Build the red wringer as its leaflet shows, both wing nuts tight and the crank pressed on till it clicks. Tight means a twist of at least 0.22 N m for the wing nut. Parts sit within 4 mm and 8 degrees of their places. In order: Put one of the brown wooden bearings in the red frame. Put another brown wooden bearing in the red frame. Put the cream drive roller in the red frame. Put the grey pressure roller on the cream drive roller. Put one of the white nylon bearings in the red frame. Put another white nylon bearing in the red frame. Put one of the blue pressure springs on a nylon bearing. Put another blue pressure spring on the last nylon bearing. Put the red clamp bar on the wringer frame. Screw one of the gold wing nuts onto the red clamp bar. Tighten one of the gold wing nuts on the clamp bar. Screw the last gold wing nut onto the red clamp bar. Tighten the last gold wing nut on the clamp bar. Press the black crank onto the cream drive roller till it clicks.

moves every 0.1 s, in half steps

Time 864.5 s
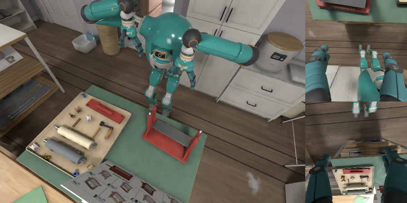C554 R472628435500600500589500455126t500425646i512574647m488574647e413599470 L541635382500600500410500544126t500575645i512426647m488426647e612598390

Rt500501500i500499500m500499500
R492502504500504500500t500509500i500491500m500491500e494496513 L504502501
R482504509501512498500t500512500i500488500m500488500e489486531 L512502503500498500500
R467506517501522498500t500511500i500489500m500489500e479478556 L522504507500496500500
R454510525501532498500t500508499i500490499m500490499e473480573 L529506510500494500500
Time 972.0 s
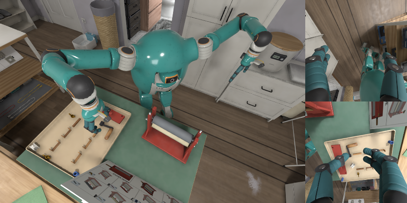C554 R450640319501600500449501414034t500474646i512525647m488525646e402602371 L637650416500600500425500434126t500575645i512426647m488426647e644605489

R416522489
R417522490499502502500
R416522492
R415522491
R415522491
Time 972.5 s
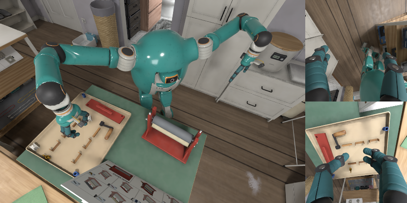C554 R426646316500600500448500414034t500474646i512525647m488525646e396602382 L637650416500600500425500434126t500575645i512426647m488426647e644605489

R418524493
R418528493
R419532491
R420536490
R422536491
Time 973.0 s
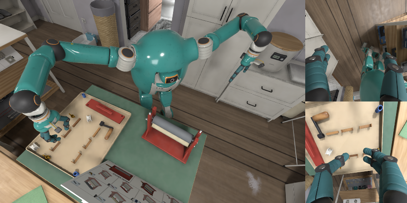C554 R404655314500600500448501414034t500474646i512525647m488525646e395602387 L637650416500600500425500434126t500575645i512426647m488426647e644605489

R422536491
R421538493
R421538493
R421538493
R422538491
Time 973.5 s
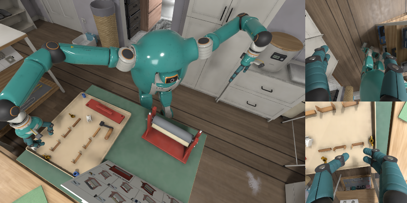C554 R382666311500600500448501414034t500474646i512525647m488525646e395603385 L637650416500600500425500434126t500575645i512426647m488426647e644605489

R420536490
R422536491
R428534493
R434532494
R450524495
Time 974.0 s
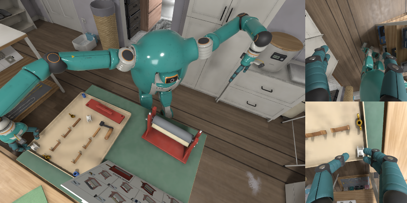C554 R362675309500600500448500414034t500474646i512525647m488525646e397609376 L637650416500600500425500434126t500575645i512426647m488426647e644605489

R463516497
R481508499e507504486
hold
R501500498
R500502500
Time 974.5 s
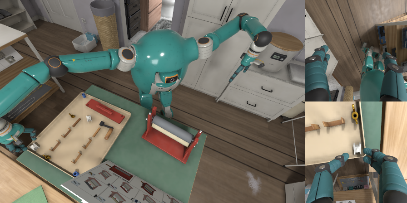C554 R359676309500600500448500414034t500474646i512525647m488525646e399611372 L638650416500600500425500434126t500575645i512426647m488426647e644604489

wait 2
R500500500
R500502500
R500506500
R500508500
R500508500
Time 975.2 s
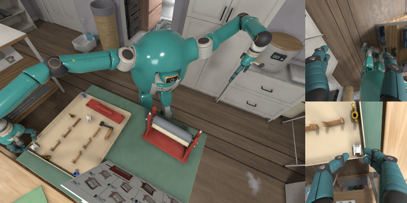C554 R359678309500600500448500414034t500474646i512525647m488525646e399611372 L637650416500600500425500434126t500575645i512426647m488426647e644604489

R500510500
R500510500
R500508500
R500508500
R500508500
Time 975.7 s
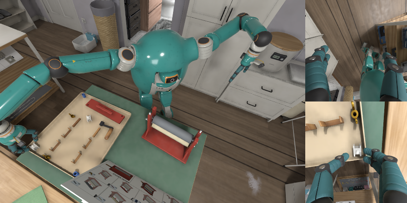C554 R359680309500600500448500414034t500474646i512525647m488525646e399611371 L637650416500600500425500434126t500575645i512426647m488426647e644604489

R500508500
R500508500
R500508500
R499508502
R497508501
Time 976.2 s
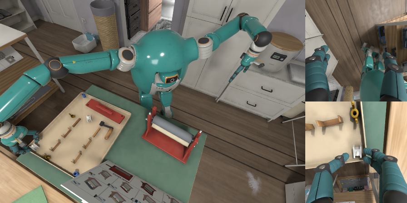C554 R359682309500600500448500414034t500474646i512525647m488525646e399612371 L637650416500600500425500434126t500575645i512426647m488426647e644604489

R498508499
R500508500
R500510500
R500510500
R500508500
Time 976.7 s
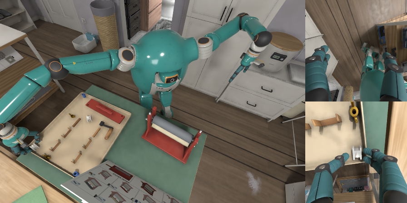C554 R358685309500600500448500414034t500474646i512525647m488525646e399613371 L637650416500600500425500434126t500575645i512426647m488426647e644604489

R502506501
R502506504
R503504507
R504502508
R504502508
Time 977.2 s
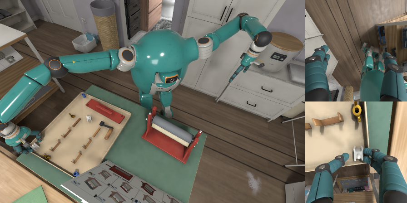C554 R359686310500600500448500414034t500474646i512525647m488525646e398612372 L637650416500600500425500434126t500575645i512426647m488426647e644604489

R506502506
R504500505
R504500505
R504500505
R502500504
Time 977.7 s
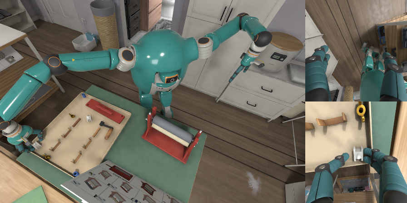C554 R360686312500600500448500414034t500474646i512525647m488525646e397611375 L637650416500600500425500434126t500575645i512426647m488426647e644604489

R501500503
hold
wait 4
R498502496
R499504494
R499506497
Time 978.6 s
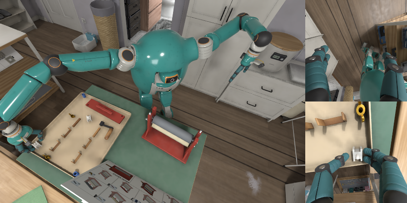C554 R360687311500600500448500414034t500474646i512525647m488525646e397611374 L637650416500600500425500434126t500575645i512426647m488426647e644604489

R498508499
R498508499
R498506499
hold
R500502500
hold
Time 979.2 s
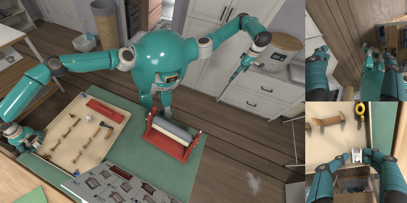C554 R360688311500600500448500414033t500474646i512524646m488525646e398612374 L637650416500600500425500434126t500575645i512426647m488426647e644604489

R500502500
Rt500509500i500492500m500492500
Rt500503499i500499500m500499500
Rt500508498i500495499m500495499
Rt500513495i500490497m500490497
Rt500502500i500497500m500497500
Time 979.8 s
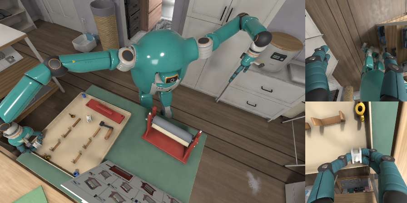C554 R360688311500600500448500414019t500483644i512519646m488519646e398612373 L637650416500600500425500434126t500575645i512426647m488426647e644604489

Ri500501500m500501500
Rt500505499i500496499m500496499
Rt500512495i500491497m500491497
Rt500514494i500489496m500489496
hold
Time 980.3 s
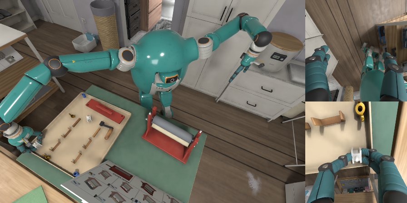C554 R360688311500600500448500414018t500483644i512518646m488519646e398612373 L637650416500600500425500434126t500575645i512426647m488426647e644604489

Rt500513495i500488496m500488496
Rm500489497
hold
hold
R500482500
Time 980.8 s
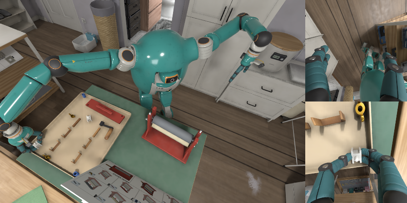C554 R360688311500600500448500414018t500483644i512518646m488518646e398612373 L637650416500600500425500434126t500575645i512426647m488426647e644604489

R503462499
R512446501500498500500
R527438499500494500500
R545442501500490500500
R558450503500488500500
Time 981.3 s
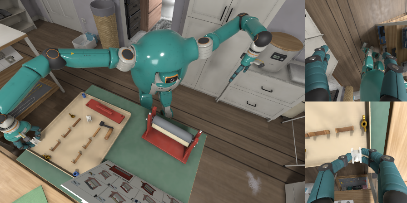C554 R367673311500600500453500412018t500483644i512518646m488518646e396606379 L637650416500600500425500434126t500575645i512426647m488426647e644604489

R570458504500486500500
R578464502501484498500
R581466501501484498500
R580466503500484500500
R577466504500486500500e497500512
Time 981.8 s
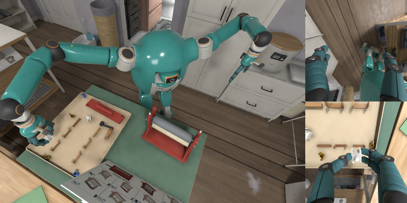C554 R389663312499600499466499406018t500483644i512518646m488518646e395602387 L637650416500600500425500434126t500575645i512426647m488426647e644604489

R577466504501484498500
R580466503501484498500
R580466503501484498500
R581466501501482498500
R581468501501480498500
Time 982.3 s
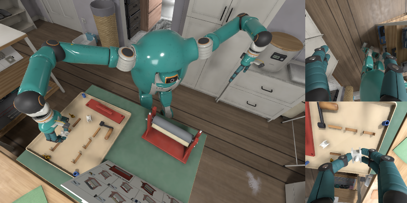C554 R411654313500600500482500402018t500483644i512518646m488518646e395602387 L637650416500600500425500434126t500575645i512426647m488426647e644605489

R583472503501478498500
R584474501500478500500
R584474501500476500500
R582474500501476498500
R584474501501476498500
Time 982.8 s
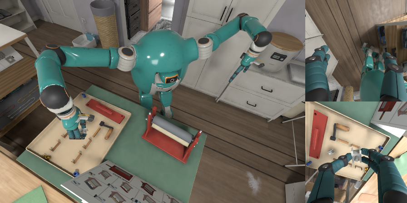C554 R434646314500600500504500400018t500483644i512518646m488518646e398602379 L637650416500600500425500434126t500575645i512426647m488426647e644605489

R583476503500476500500
R583474503500474500500
R582474500501476498500e530494452
R582474500501476498500e534488453
R583474503500476500500
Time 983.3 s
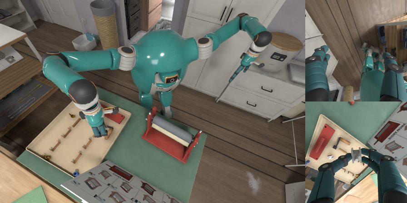C554 R457639314500600500528500404018t500483644i512518646m488518646e405601367 L637650416500600500425500434126t500575645i512426647m488426647e644605489

R583474503500476500500
R581474501501476498500
R581472501501476498500
R583472503500476500500
R583474503500474500500
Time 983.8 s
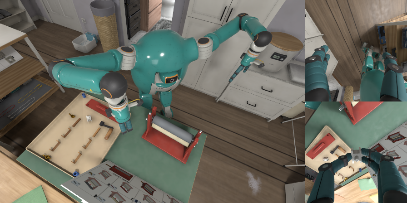C554 R480632315500600500549500413018t500483644i512518646m488518646e418599353 L637650416500600500425500434126t500575645i512426647m488426647e644605489

R583476503500476500500
R584480501500478500500e567474465
R586486498500478500500e567470473
R584490496498480499500e567480473
R587496496499480497500e568476478
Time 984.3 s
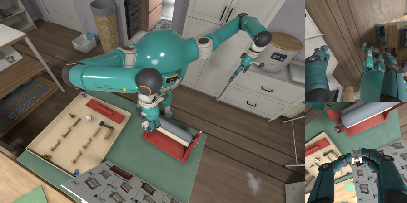C554 R503627315500600500566500425018t500483644i512518646m488518646e436594343 L638650416500600500425500434126t500575645i512426647m488426647e644605489

R587500493501482498500e573476481
R587502493500482500500e576486481
R587506493500482500500e579498479
R588500491498484499500e579494486
R588502491498484499500
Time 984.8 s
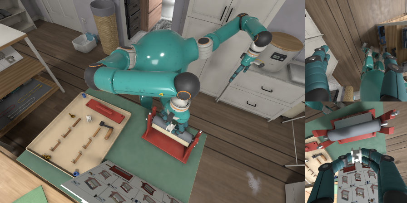C554 R527628313500600500578501437018t500483644i512518646m488518646e458590338 L637650416500600500425500434126t500575645i512426647m488426647e644605489

R587502493498482499500
R585504492500484500500
R586506490500486500500
R578510492498488499500
R566510491498492499500
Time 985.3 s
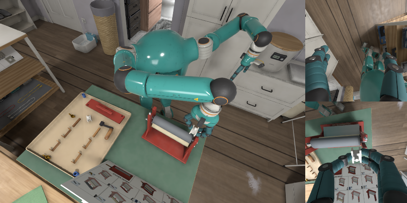C554 R550630311499600501586501448018t500483644i512518646m488518646e482592338 L638650416500600500425500434126t500575645i512426647m488426647e644605489

R551510493498496499500
R535512495
R518508498
Ri500490497m500489496
hold
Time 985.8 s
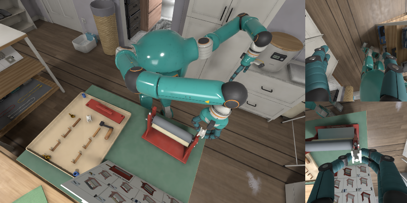C554 R556631310500600500586500449018t500483644i512518646m488518646e491593340 L637650416500600500425500434126t500575645i512426647m488426647e644605489

hold
hold
R498504499498500499500
R497506501497502498500
R497510501496502499500
R499512502496502499500e487498498
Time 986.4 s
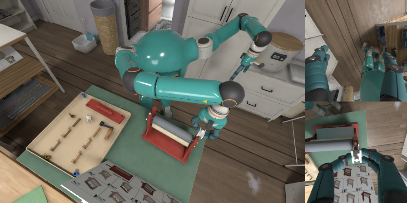C554 R556633310501600498586498449018t500483644i512518646m488518646e489594339 L637650416500600500425500434126t500575645i512426647m488426647e644605489

R500514500e491498499
R500512500
R500514500
R500514500
R500510500
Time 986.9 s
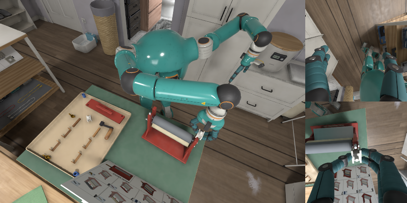C554 R556636310501600497585498448018t500483644i512518646m488518646e487594338 L637650416500600500425500434126t500575645i512426647m488426647e644604489

R500506500
hold
hold
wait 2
R500502500
R500504500
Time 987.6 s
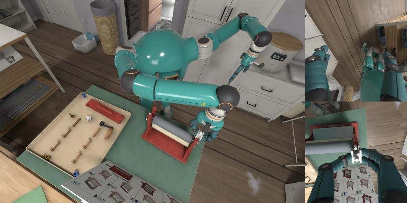C554 R556638310501600497585498448018t500483644i512518646m488518646e487595338 L637650416500600500425500434126t500575645i512426647m488426647e644604489

R500506500500502500500
R500508500
R500508500
R500508500
R500508500
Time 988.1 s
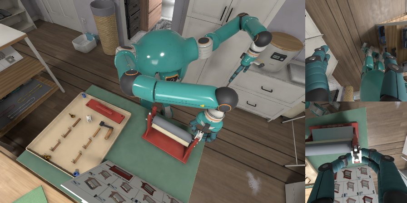C554 R556639310501600497585498447018t500483644i512518646m488518646e487596338 L637650416500600500425500434126t500575645i512426647m488426647e644604489

R500508500
R500508500
R500508500
R500508500
R500508500
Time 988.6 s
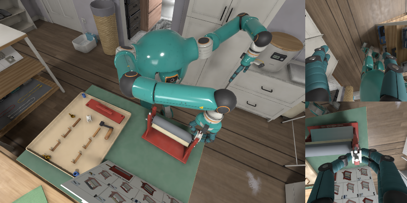C554 R556642310501600497585498447018t500483644i512518646m488518646e486597337 L637650416500600500425500434126t500575645i512426647m488426647e644604489

R500506500
R500506500
R500508500
R500508500
R500508500
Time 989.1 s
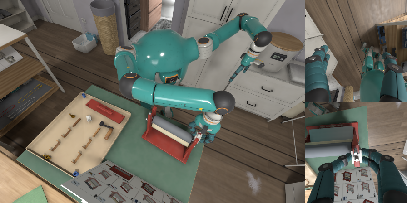C554 R556644310501600497585498447018t500483644i512518646m488518646e486598337 L637650416500600500425500434126t500575645i512426647m488426647e644604489

R500508500
R500508500
R500508500
R501506498
R501506498
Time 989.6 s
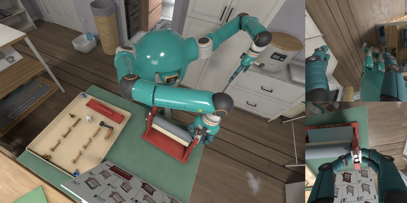C554 R556646310501600497585498447018t500483644i512518646m488518646e486599336 L637650416500600500425500434126t500575645i512426647m488426647e644604489

R500508500
R500508500
R500508500
R500506500
R500506500
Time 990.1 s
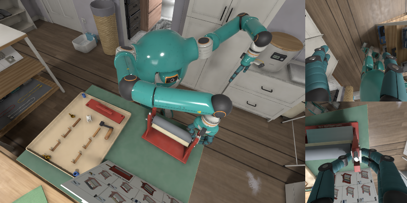C554 R556648310501600497585498447018t500483644i512518646m488518646e485600336 L637650416500600500425500434126t500575645i512426647m488426647e644604489

R500506500
hold
R500502500
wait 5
Rt500507497i500495498m500494498
Rt500499500i500499500m500499500
Rt500498500i500501500m500502500
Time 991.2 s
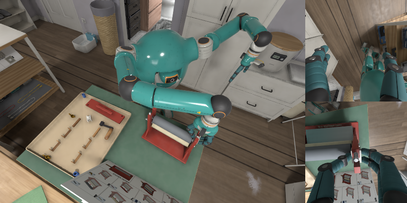C554 R556648310501600497585498447020t500481645i512518646m488519646e485600336 L637650416500600500425500434126t500575645i512426647m488426647e644604489

Rt500498500i500503500m500503500
Rt500497500i500504500m500504500
Ri500504500
Rt500497500
Rt500497500i500502500m500502500
hold
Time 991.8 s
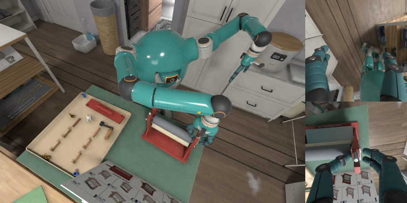C554 R556648310501600497585498447030t500476645i512524646m488524646e485600336 L637650416500600500425500434126t500575645i512426647m488426647e644604489

Rt500498501
hold
Ri500501500
Rt500499500
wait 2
R500476500
R500452500
R499442502e510464514
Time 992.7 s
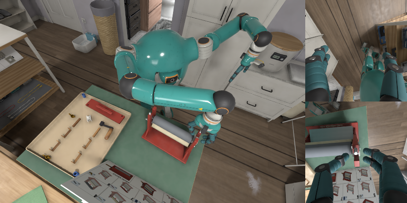C554 R556642310501600497585497447033t500474645i512525646m488524646e486598336 L637650416500600500425500434126t500575645i512426647m488426647e644604489

R502444501e510466517
R500442500
R500446500
R498470499
hold
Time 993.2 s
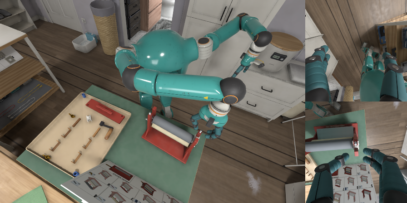C554 R556630310501600497585498447033t500474645i512525646m488524646e489591340 L637650416500600500425500434126t500575645i512426647m488426647e644605489

hold
hold
R483500503500504500500
R461498505500508500500
R438496506500514500500
R422494508503520499500
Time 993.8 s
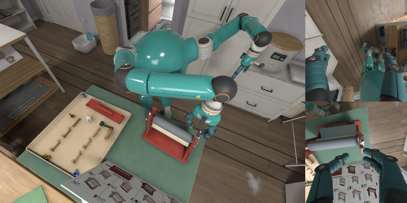C554 R548629311501600496582497442033t500474645i512525646m488524646e480591338 L638650416500600500425500434126t500575645i512426647m488426647e644605489

R415494508504520501500
R414494510504520501500e420492501
R414492510503520502500
R414492510502522501500
R418496510503522499500
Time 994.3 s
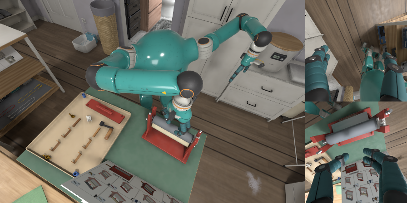C554 R525627313500600498568499427033t500474645i512525646m488524646e457590339 L638650416500600500425500434126t500575645i512426647m488426647e644605489

R420502511503524499500
R425508512502528501500
R429514513502530501500e434502523
R431520514502532501500
R434522516502534501500
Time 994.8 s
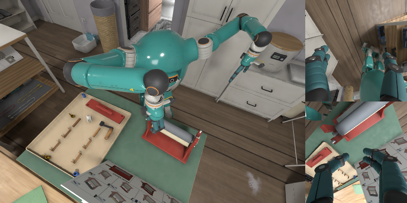C554 R504630317500600500547500412033t500474645i512525646m488524646e437591344 L637650416500600500425500434126t500575645i512426647m488426647e644605489

R434522516502534501500
R432522515500534500500
R432524515500536500500
R435524514500534500500
R435522514500534500500
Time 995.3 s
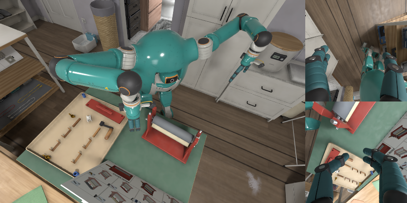C554 R485637321500600500515500401033t500474645i512525646m488524646e420595354 L637650416500600500425500434126t500575645i512426647m488426647e644605489

R434522516502534501500
R433522518502534501500
R433524518500534500500
R432524515500534500500
R432522515500534500500
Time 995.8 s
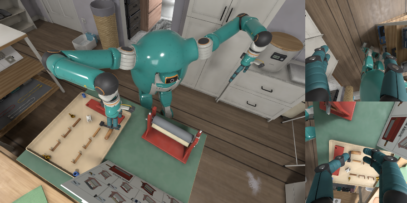C554 R466643325500600500482500402033t500474645i512525646m488524646e406599367 L637650416500600500425500434126t500575645i512426647m488426647e644605489

R434522516502536501500
R434522516502534501500
R434524516500534500500
R434524516499534502500
R436528520499534502500
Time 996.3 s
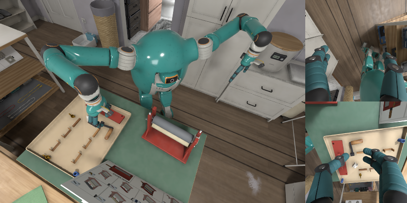C554 R448650330500600500451500413033t500474645i512525646m488524646e396603382 L637650416500600500425500434126t500575645i512426647m488426647e644605489

R439532526500534500500
R442538533500532500500
R444544537500532500500e481514567
R447548539500532500500e484516567
R449550540500532500500e488512569
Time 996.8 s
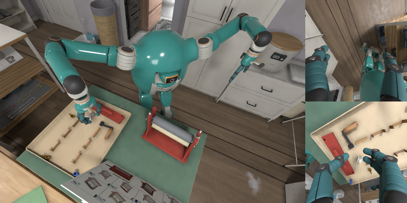C554 R432661339500600500426500433033t500474645i512525646m488524646e391606401 L637650416500600500425500434126t500575645i512426647m488426647e644605489

R448552542502532501500e493508568
R449552543500532500500
R452550540500530500500
R458542534499526502500
R468534527500520500500
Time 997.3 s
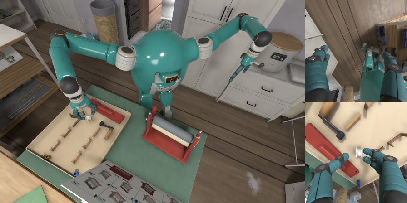C554 R418674350500600500410500457033t500474645i512525646m488524646e390607418 L637650416500600500425500434126t500575645i512426647m488426647e644605489

R477524520500514500500
R486512510
hold
hold
hold
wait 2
